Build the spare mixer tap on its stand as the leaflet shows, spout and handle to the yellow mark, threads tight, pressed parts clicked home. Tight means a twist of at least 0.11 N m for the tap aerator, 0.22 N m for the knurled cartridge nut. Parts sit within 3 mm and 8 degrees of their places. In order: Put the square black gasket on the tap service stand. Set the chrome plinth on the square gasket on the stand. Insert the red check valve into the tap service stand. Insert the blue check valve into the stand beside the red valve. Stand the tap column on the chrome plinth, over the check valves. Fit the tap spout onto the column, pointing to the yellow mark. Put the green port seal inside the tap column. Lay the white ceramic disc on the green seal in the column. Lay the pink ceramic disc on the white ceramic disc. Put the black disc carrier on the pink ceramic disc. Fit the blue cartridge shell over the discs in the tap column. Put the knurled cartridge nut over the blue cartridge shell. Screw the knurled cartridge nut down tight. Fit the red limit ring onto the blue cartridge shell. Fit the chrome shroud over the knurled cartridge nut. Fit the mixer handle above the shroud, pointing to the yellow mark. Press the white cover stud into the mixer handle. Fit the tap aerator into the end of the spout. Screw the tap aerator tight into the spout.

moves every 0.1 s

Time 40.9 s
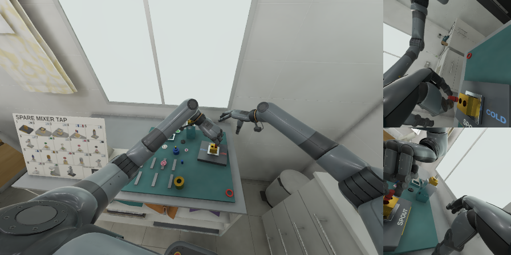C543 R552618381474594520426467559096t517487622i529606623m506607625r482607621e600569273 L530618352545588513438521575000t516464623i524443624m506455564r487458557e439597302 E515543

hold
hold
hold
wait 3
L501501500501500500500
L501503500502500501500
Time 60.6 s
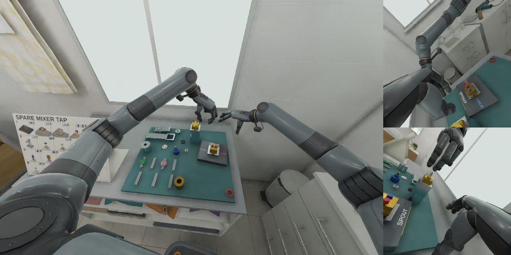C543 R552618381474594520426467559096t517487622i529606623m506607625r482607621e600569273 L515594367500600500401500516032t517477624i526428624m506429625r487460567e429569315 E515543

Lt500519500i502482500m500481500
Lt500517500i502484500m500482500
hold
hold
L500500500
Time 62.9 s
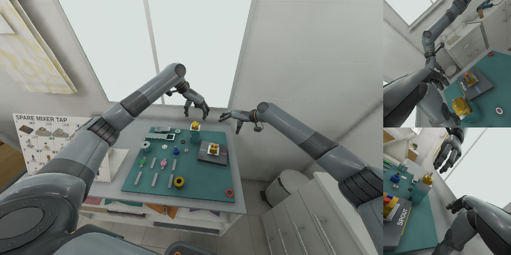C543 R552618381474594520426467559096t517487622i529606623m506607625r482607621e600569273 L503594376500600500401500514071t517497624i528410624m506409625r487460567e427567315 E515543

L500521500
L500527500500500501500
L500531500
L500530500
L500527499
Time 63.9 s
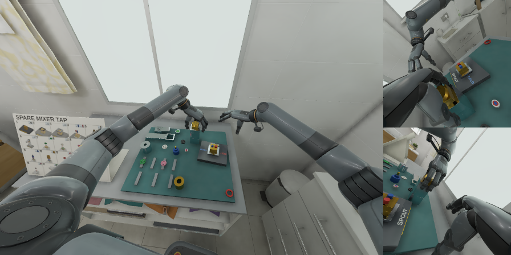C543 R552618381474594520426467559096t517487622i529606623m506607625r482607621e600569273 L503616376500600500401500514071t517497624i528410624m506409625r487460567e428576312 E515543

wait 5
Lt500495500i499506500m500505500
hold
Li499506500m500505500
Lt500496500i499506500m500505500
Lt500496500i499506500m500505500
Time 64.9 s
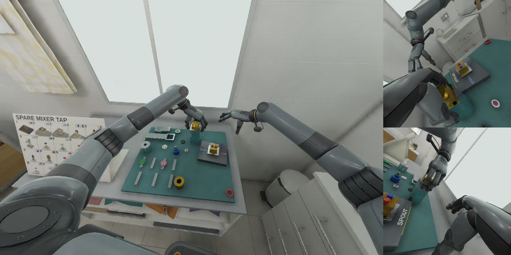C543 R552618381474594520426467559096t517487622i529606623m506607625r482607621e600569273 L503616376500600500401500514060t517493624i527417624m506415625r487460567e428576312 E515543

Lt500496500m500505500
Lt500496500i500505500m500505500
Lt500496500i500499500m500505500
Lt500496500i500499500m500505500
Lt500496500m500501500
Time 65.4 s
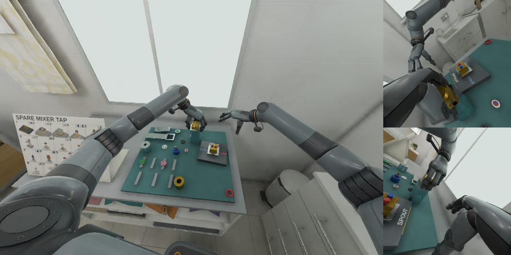C543 R552618381474594520426467559096t517487622i529606623m506607625r482607621e600569273 L503616376500600500401500514050t517487624i527420624m506421625r487460567e428576312 E515543

Lt500495500i500503500m500503499r500500499
Lt501484498i499509500m500509498r500500497
Lt502473494i499515498m500515496
Lt502471493i499515497m500516495r500500497
Lt502470493i499517497m500517495r500500497
Lr500500497
Lr500500497
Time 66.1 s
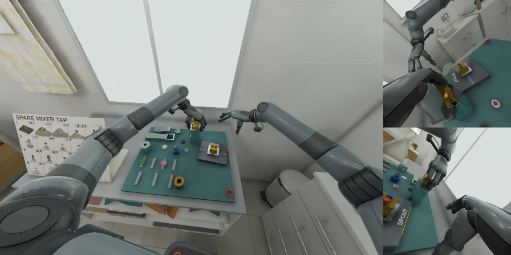C543 R552618381474594520426467559096t517487622i529606623m506607625r482607621e600569273 L503616376500600500401500514046t517484624i526422625m506422624r487460562e428576312 E515543

Lr500500497
hold
L500496500r500499497
L500489500
L500479499
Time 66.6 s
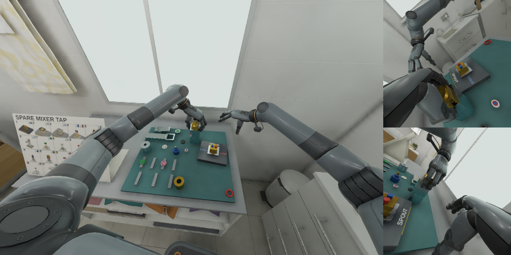C543 R552618381474594520426467559096t517487622i529606623m506607625r482607621e600569272 L503615376499600500401499514046t516485624i526423625m506422624r487459558e428575312 E515543

L501468498t503469492r500499499
L507458492501502500500e498484505
L518455482501503500500e501484506
L530464471500503500500e504491504
L538479463500503500500e507499502
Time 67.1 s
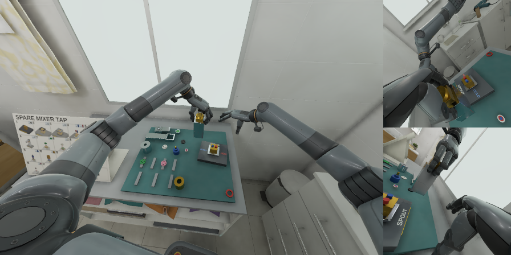C543 R552618381474594520426467559096t517487622i529606623m506607625r482607621e600569272 L508598371500600501401499517046t516485624i526423625m506422624r487458557e428570314 E515543

L540490461500504500500e510504501
L537494463e512504502
L528498471500502500500e510504501
L518504481500502500500e507504500
L508506490
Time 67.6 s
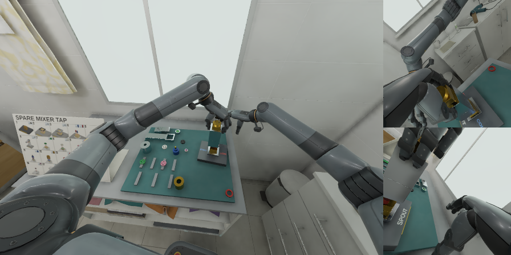C543 R552618381474594520426467559096t517487622i529606623m506607625r482607621e600569273 L527596353499600501403499522046t516485624i526422625m506422625r487458557e433572315 E515543

hold
L500498499
L500497500500500499500
hold
L500497499
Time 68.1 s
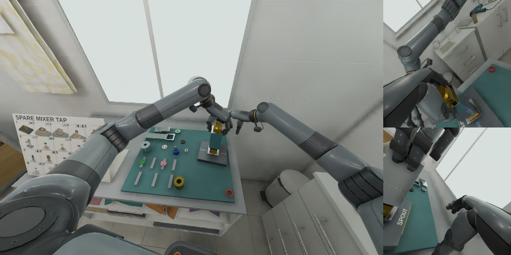C543 R552618381474594520426467559096t517487622i529606623m506607625r482607621e600569272 L528598353500600501403499522046t516485624i526422625m506422625r487458557e433573315 E515543

hold
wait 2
L500496498
hold
Lt504469492r500499499
L499497499
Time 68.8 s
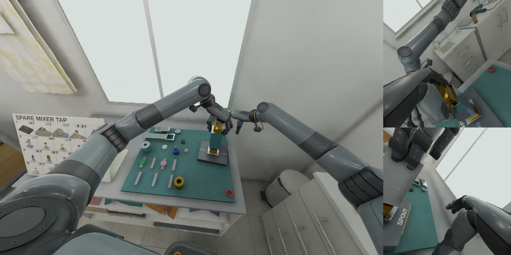C543 R552618381474594520426467559096t517487622i529606623m506607625r482607621e600569272 L528597352500600501403499522046t517485624i526422625m506422625r486458557e433573315 E515543

hold
hold
L500498499
L499500499
L499502499499500501500
L499503499
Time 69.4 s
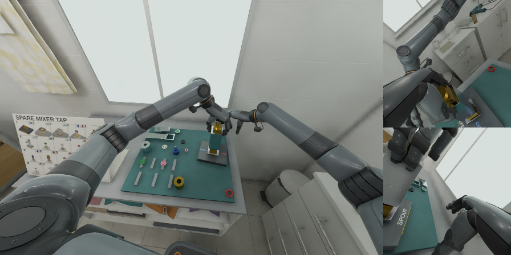C543 R552618381474594520426467559096t517487622i529606623m506607625r482607621e600569272 L527598352499600500403499522046t517485624i526422625m506422624r486457556e433573315 E515543

L500502499500500500500
L499501499
hold
hold
hold
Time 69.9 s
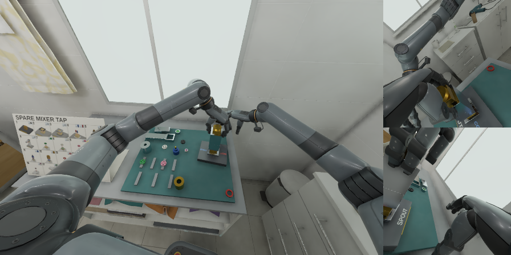C543 R552618381474594520426467559096t517487622i529606623m506607625r482607621e600569272 L527600352499600500403499522046t517485624i526422625m506422624r486457556e432574314 E515543

hold
hold
hold
L500497499
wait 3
L501498500
L501498500500501500500
hold
L500498499
L500500499
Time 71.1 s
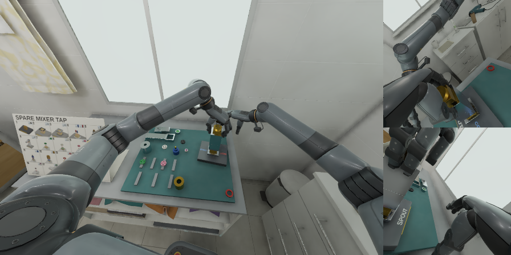C543 R552618381474594520426467559096t517487622i529606623m506607625r482607621e600569272 L528601352499600500403499523046t517485624i526422625m506422624r486457556e433574314 E515543

L499502499
L499503499
L500503499
L500502499
L500502499
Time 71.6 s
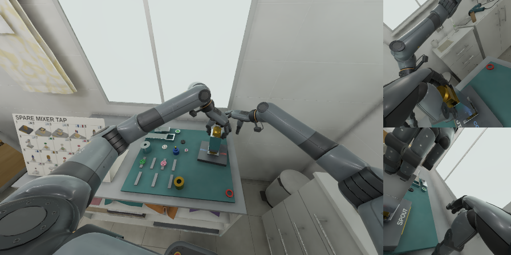C543 R552618381474594520426467559096t517487622i529606623m506607625r482607621e600569272 L528604352499600500403499523046t517485624i526422625m506422624r486457556e433575314 E515543

L500503499
L500503499
L500502499
L500502499
L500503499
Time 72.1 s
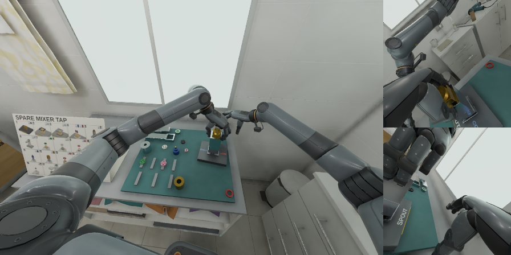C543 R552618381474594520426467559096t517487622i529606623m506607625r482607621e600569272 L528607352499600500403499523046t517485624i526422625m506422624r486457556e433576313 E515543

L500503499
L499502499
L499501499
hold
hold
hold
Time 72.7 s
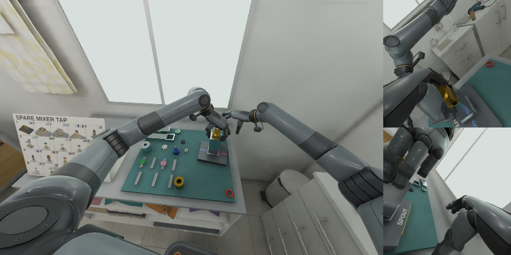C543 R552618381474594520426467559096t517487622i529606623m506607625r482607621e600569273 L528608352499600500403499523046t517485624i526422625m506422624r486457556e433577313 E515543

R503497491500507500500 L500501499t501484498i499508499m500508499
R506494482500515500500 Lt500500501i500501500m500501500
R507493476500518500500 L500500499500500500500t500501500i500499500m500499500
R506493474500519500500e527494468 Lt500501500i500498500m500498500
R504494474500519501500e520510466 Lt500501499i500497500m500498500
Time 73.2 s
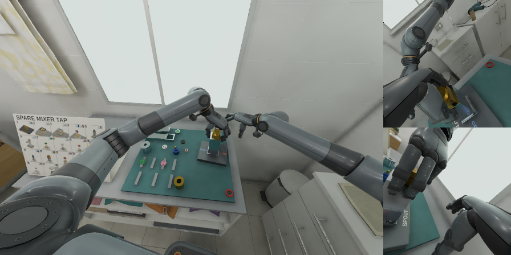C543 R555616372481595526443468576096t517487622i529606623m506607625r482607621e612565261 L528608353499600500403499523050t517488624i526421625m506421625r486457556e433577313 E515543

R503493472500521501500e513524465 Lt500502500i500497500m500497500
R505491469500524501500e506537463 Lt501508500i501492500m500492500r500501504
R509490467501527501500e500541463 Lt500507500i501494500r500503506
R511490464501530500500 Lt500504500m500495500r500502507
R511489461500533500500 L500497500500499500500m500499500r500501506
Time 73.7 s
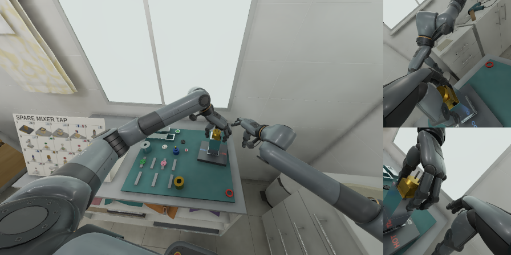C543 R559611355494594533483466593096t517487622i529606623m506607625r482607621e615582241 L528608352499600500403499523065t517494624i527413625m506413625r487460562e433577313 E515543

R512488460500534500500 L499490500500498500500r500500505
R512488462500532500500 L499479500500496500500
R510491469499527500500 L500466500500492500500
R507494478499520499500 L500455500500490500500
R505498489499511499500 L500444500500488500500
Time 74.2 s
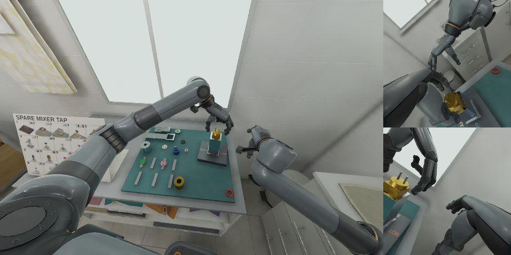C543 R564605337510594533531465588096t517487622i529606623m506607625r482607621e612591235 L528594352500600500401500513064t517494624i527413625m506413625r487460566e432572315 E515543

L499440503500485500500
R502501500 L495446518500481500500
L490460533500478500500
R500500500 L484485547500478500500e498484503
L477506554500478500500
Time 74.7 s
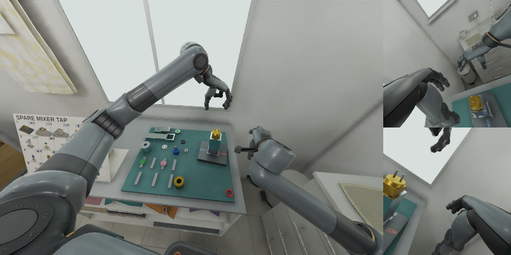C543 R565605336512594532534466588096t517487622i529606623m506607625r482607621e611592235 L523571365500600499403500477064t517494624i527413625m506413625r487460566e432561318 E515543

L465519548500476500500
L454522535501474500500
L444522517501473500500
L439521504501473500500
L438521498501473500500
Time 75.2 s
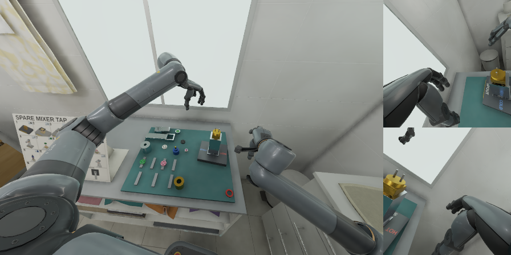C543 R565604336512594532534466588096t517487622i529606623m506607625r482607621e611592235 L498582381500600499425500434064t517494624i527413625m506413625r487460566e415565311 E515543

L439522498500474500500
L441525499500474501500
L447532499500474501500
L461545499500476501500
L477556499500479500500e491517483
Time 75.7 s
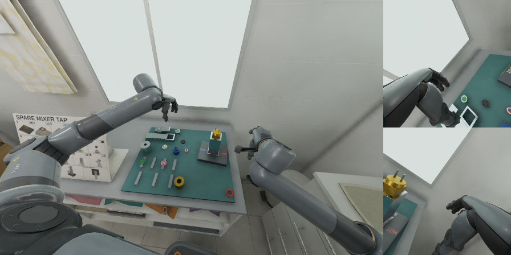C543 R565604336512594532534466588096t517487622i529606623m506607625r482607621e611592235 L469598380500600501464501407064t517494624i527413625m506413625r487460566e397570295 E515543

L490563500499481500500e501524489
L498561500500484501500e508527494
L501549500500488501500
L501535500500492500500
L501517500
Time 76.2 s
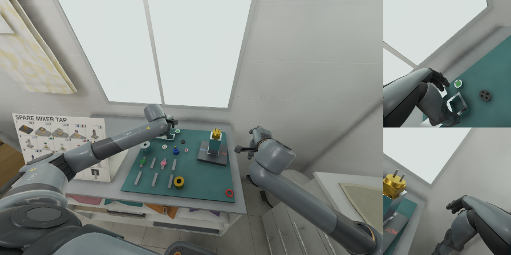C543 R565604336512594532534466588096t517487622i529606623m506607625r482607621e611592235 L466626380500600500490500400064t517494624i527413625m506413625r487460566e399581291 E515543

L500506499
hold
hold
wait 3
L500500501
hold
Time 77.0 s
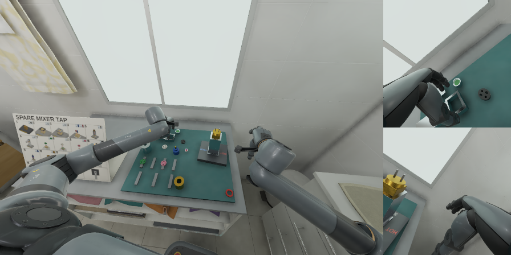C543 R565604336512594532534466588096t517487622i529606623m506607625r482607621e611592235 L466627380500600500491500400064t517494624i527413625m506413625r487460566e399582291 E515543

hold
hold
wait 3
L501506500500499500500
L501513500t500494500i500503500m500504499r500500499
L501519499t500499500i500502500m500502500r500500501
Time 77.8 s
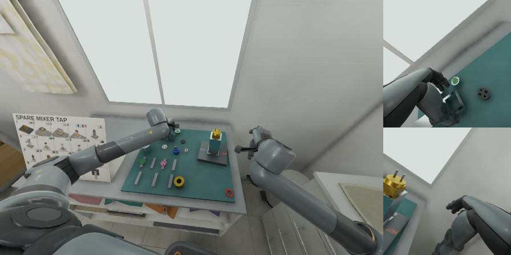C543 R565604336512594532534466588096t517487622i529606623m506607625r482607621e611592235 L466631380500600500492500400061t517492624i527414625m506415624r487460566e400584291 E515543

L501520499500500501500t500495500i500503500m500503500r500501500
R500500500 L500517500t500501500i500501500m500499500r500500501
L500512500i500499500
L500507500t500501500i500499500m500499500
hold
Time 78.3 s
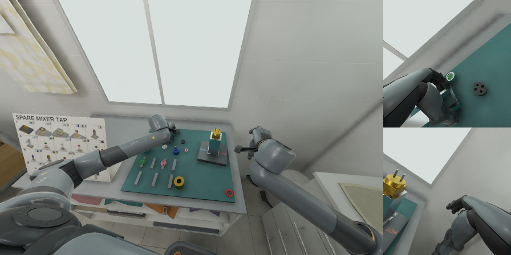C543 R565604336512594532534466588096t517487622i529606623m506607625r482607621e611592235 L466638380499600500492500400060t517491624i527415625m506415624r487460567e402587290 E515543

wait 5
Lt500496500i500505500m500505500
hold
Lm500505500
Lt500496500i500505500m500505500
Lt500496500i500505500m500505500
Li500505500m500500499
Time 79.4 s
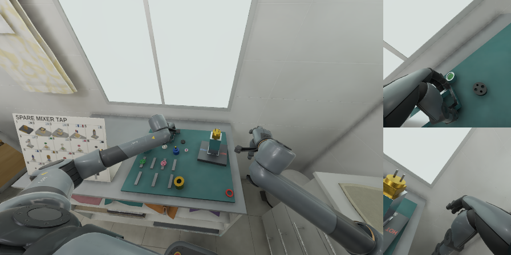C543 R565604336512594532534466588096t517487622i529606623m506607625r482607621e611592235 L467638380499600500492500400049t517487624i526422625m506421625r487460567e402587290 E515543

Lt500495499i500502499m500502499r500500499
Lt501483497i500507499m500507498r500500497
Lt502472494i499512498m500513497
Lt502471494i499514498m500514497r500500497
Lt503470493i499517497m500516496r500500497
Lm500516496r500500497
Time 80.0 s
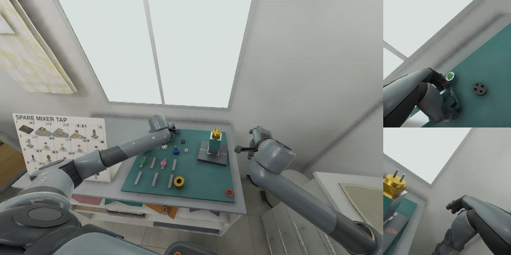C543 R565604336512594532534466588096t517487622i529606623m506607625r482607621e611592235 L467638380499600500492500400046t517485623i526422624m506422624r487460564e402587290 E515543

Lr500500497
Lr500500497
hold
L500496500r500499497
L500489500500502500500
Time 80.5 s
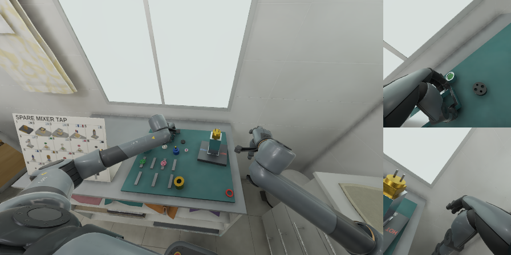C543 R565604336512594532534466588096t517487622i529606623m506607625r482607621e611592235 L467638380499600500492500400046t516485624i526423624m506422624r487459559e402587290 E515543

L500480500501506500500
L500471500501508500500r500499499
L502459499500512500500e489476505
L504448498500516500500e488469507
L513446494500522500500
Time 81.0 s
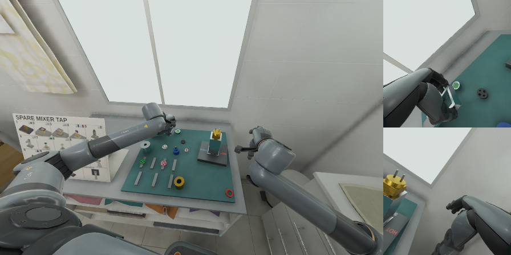C543 R565605336512594532534466588096t517487622i529606623m506607625r482607621e611592235 L467620380500600501473501404045t517485624i526423624m506423625r487458557e397577291 E515543

L526452487500528501500
L537462482500531501500
L545472480500532500500
L548479478500533500500
L548481477500533500500
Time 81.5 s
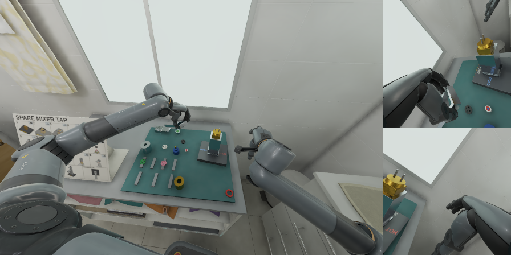C543 R565605336512594532534466588096t517487622i529606623m506607625r482607621e611592235 L487602371499600501426500433046t517485624i526423624m506423625r487458557e400569299 E515543

L549480477500533500500
L549480477500533500500
L549480477500533500500
L549480477500533500500
L547483478500532500500
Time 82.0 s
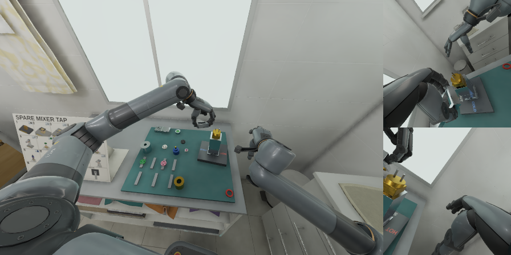C543 R565605336512594532534466588096t517487622i529606623m506607625r482607621e611592235 L513592358500600501401500489046t517485624i526423624m506423625r487458557e417568311 E515543

L543488480501529500500
L532497485501522500500
L518509491500512499500
L506512496500504499500
L500506499
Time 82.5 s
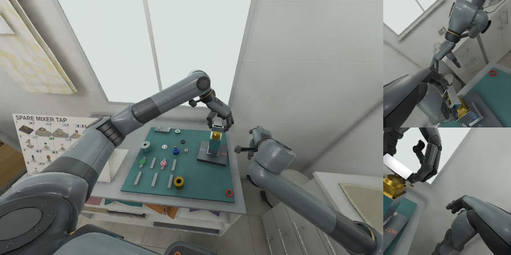C543 R565605336512594532534466588096t517487622i529606623m506607625r482607621e611592235 L528591352501600501403500522046t517485624i526423624m506423624r487458557e431568316 E515543

hold
hold
L499497500
L499490500
L499480500500500500500
